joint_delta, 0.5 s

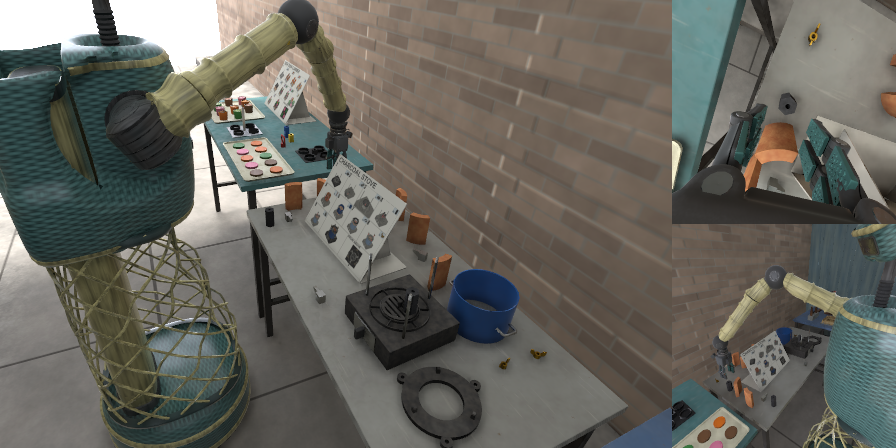R joints 119 -15 24 81 -22 -40 38, 781 139 163, 0 -1 -100, 7 -100 1, 54. Torso joints 705. Base. Camera 14 -1231 892, 41 73 -54, 88 -47 3

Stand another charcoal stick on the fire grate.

R473502496493478519516500 B500500500
